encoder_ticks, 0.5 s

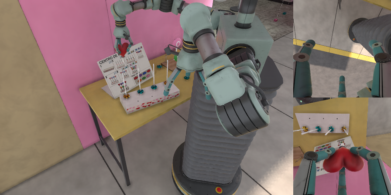R joints 106 18 -106 59 140 -105 66, 635 -147 412, 4 0 -100, 99 10 4, 48, tips 0 -29 147, 27 16 147, -30 17 147. L joints 143 74 -95 133 -105 147 -82, 242 341 544, 0 0 -100, 0 -100 0, 142, tips 0 82 147, 71 -41 147, -71 -41 147. Torso joints 493. Base. Camera 267 906 988, 16 -73 -66, -98 -18 -4
3252,2252,845,2720,3640,856,2801,48,0,-29,147,27,16,147,-30,17,147,3673,2893,969,3560,851,3716,1115,142,0,82,147,71,-41,147,-71,-41,147,493,0,0,2048

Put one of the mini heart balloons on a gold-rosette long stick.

3244,2207,817,2680,3639,892,2822,32,0,-27,146,24,15,146,-24,14,145,3672,2892,971,3561,853,3715,1117,142,0,82,147,71,-41,147,-71,-41,147,493,0,0,2048
